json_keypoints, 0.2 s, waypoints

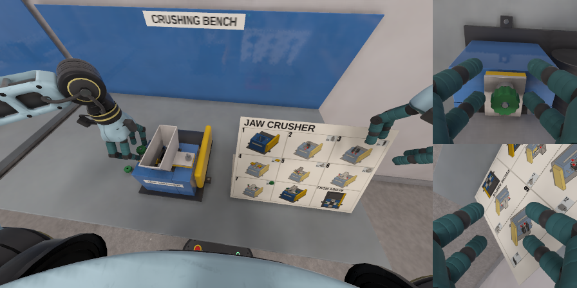R 331 -332 314, 0 -1 -100, 87 49 0, 36, tips 19 -26 131, 19 26 131, -19 26 131, -19 -26 131. L 364 284 180, 0 0 -100, 100 0 0, 40, tips 19 28 131, 19 -28 131, -19 -28 131, -19 26 130. Camera 127 7 548, 60 5 -80, 9 -100 0
{"right": {"points": [331.3, -330.9, 434.3, 306.8, -345.8, 314.4, 355.9, -317.9, 314.2], "thumb": [18.5, -26.2, 130.8], "index": [18.6, 26.4, 131.1], "middle": [-18.6, 26.2, 131.1], "ring": [-18.6, -26.4, 131.1]}, "left": {"points": [363.8, 284.0, 300.2, 394.3, 283.8, 180.3, 334.2, 283.6, 180.1], "thumb": [18.6, 28.3, 131.1], "index": [18.6, -28.0, 131.1], "middle": [-18.6, -27.7, 130.7], "ring": [-18.6, 26.4, 130.5]}}

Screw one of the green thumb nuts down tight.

{"right": {"points": [331.0, -331.0, 434.3, 306.3, -346.1, 314.4, 355.7, -318.0, 314.2], "thumb": [18.5, -26.2, 131.6], "index": [18.6, 26.3, 131.1], "middle": [-18.6, 26.4, 131.2], "ring": [-18.6, -25.8, 131.2]}, "left": {"points": [356.0, 281.9, 300.8, 383.8, 294.4, 180.9, 329.0, 269.1, 180.7], "thumb": [18.5, 28.5, 131.0], "index": [18.6, -27.7, 131.0], "middle": [-18.6, -27.4, 131.2], "ring": [-18.6, 27.3, 130.7]}}
